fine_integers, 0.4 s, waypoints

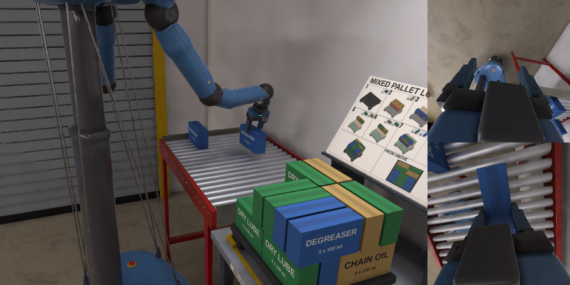R 635 -150 135, 12 39 -91, 93 -36 -3, 55. L 252 658 192, 0 0 -100, 94 -34 0, 94. Base. Camera -655 -1288 687, 63 70 -34, 74 -67 1
63500,-14987,13539,-23518,-15950,-4763,5472,25185,65788,19229,-25711,-18023,24,9400,0,0,0

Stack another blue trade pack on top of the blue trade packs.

54032,-25366,17063,-25832,-12728,-5232,4490,25149,65794,19229,-25711,-18022,16,9400,-15,-9,0
